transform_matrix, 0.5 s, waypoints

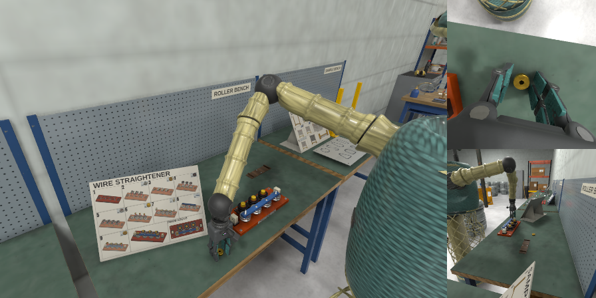R 593 30 20, 0 0 -100, 48 88 0, 42. Base. Camera 290 603 808, 41 -79 -46, -88 -47 2
matrix: -0.876 0.483 0.001 0.593 0.483 0.876 -0.004 0.030 -0.003 -0.003 -1.000 0.020; gripper: 0.042
base: 0.000 0.000 0.000

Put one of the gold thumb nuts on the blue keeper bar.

matrix: -0.894 0.448 0.001 0.592 0.448 0.894 -0.004 0.029 -0.002 -0.003 -1.000 0.040; gripper: 0.019
